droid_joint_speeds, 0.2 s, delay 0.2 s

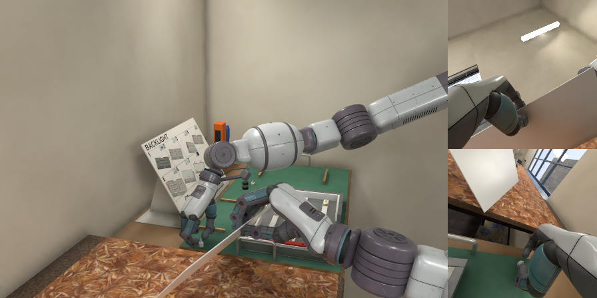R joints 72 -6 -59 37 68 -55 -38, 833 230 25, 0 0 -100, 39 92 0, 7, tips 24 39 133, 26 77 135, 9 55 92. L joints -9 49 22 109 134 -13 -79, 622 520 251, 84 -22 -50, -48 12 -87, 0, tips 21 -46 152, 30 -62 153, 5 -63 153. Torso joints 553. Base. Camera 444 1195 599, 30 -91 -28, -95 -31 -1

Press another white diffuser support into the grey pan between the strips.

[0.02, 0.00, -0.07, -0.03, 0.08, 0.03, -0.01, 0.94, 0.000, 0.000, 0.000, 0.000, 0.000, 0.000, 0.000, 0.000, 0.000, 0.00, 0.00, -0.01, 0.00, 0.00, 0.00, 0.00, 1.00, 0.000, 0.000, 0.000, 0.000, 0.000, 0.000, 0.000, 0.000, 0.000, 0.000, 0.000, 0.000, 0.00]
